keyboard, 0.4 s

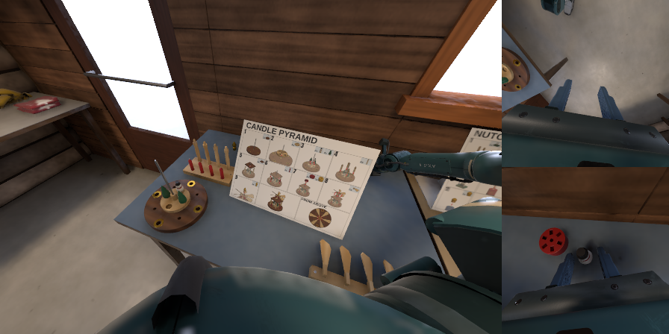R 483 519 549, 0 75 66, 100 0 -1, 44. L -536 264 64, 0 100 0, -88 0 -48, 50. Base. Head -17 43. Camera 548, 0 69 73, 100 0 0

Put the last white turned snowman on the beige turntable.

R> x22
